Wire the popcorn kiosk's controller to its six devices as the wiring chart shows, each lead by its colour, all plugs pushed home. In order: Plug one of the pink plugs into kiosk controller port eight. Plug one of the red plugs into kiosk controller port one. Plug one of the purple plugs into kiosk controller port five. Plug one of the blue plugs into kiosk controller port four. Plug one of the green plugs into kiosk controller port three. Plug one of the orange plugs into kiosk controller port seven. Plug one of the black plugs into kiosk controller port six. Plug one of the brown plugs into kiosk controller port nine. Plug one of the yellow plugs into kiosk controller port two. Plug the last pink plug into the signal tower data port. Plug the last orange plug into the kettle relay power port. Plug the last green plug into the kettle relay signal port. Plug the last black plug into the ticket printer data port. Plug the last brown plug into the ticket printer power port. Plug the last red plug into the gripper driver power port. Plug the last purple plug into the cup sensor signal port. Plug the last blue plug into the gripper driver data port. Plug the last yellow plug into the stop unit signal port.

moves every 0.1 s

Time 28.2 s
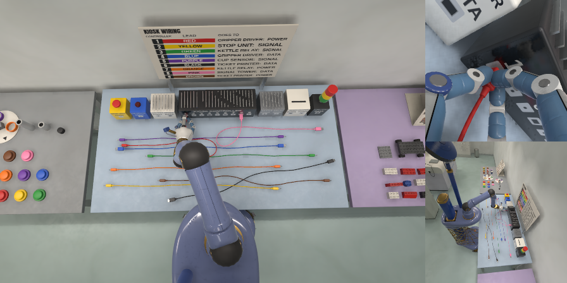C575 R459799363498542591588457522003t500488645i503501641m489508645e479696292

Rt500518490i485493488m524484482
Rt500518489i484492487m525484481
Rt500519489
hold
R500501507t500512494i490495493m516489490
R500501504t500502499i498499499m503498499
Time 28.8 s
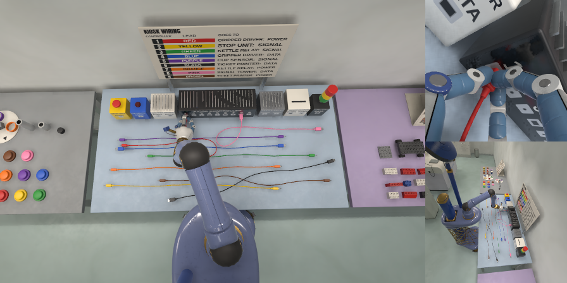C575 R459799363498542591588457522003t500488644i503501641m489509645e479696292

R501501502t500499500i501500500m499500500
R501501501t500498500i501501500m499500500
Rt500498500i502501500m498500500
R500500500t500498500i503502501m498500500
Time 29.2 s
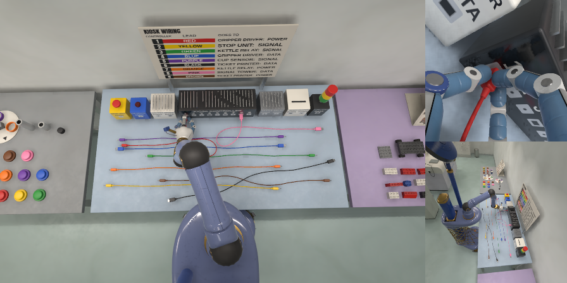C575 R459799363498542591588457522008t500485645i505501641m488510646e479696292

R500496496
R501487489
R508482484500503500500t500496500i505503501m497501500
R524483484498510500500t500494501i510506503m494502500
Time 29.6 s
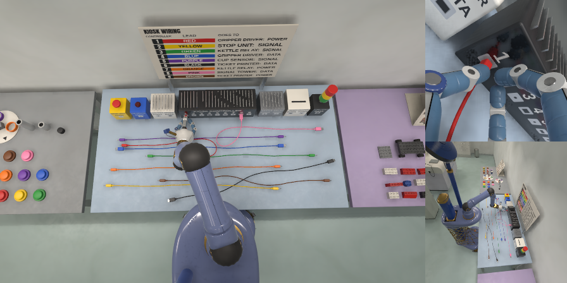C575 R462794358501542591588457519013t500483645i508504642m486510646e480691290

R541487486497518500500t500494502i511507504m494502501
R553492489497523500500t500495502i510506504e513487496
R558495491497525500500t500497501i506504503m497501501
R561497493497526501500i504503501
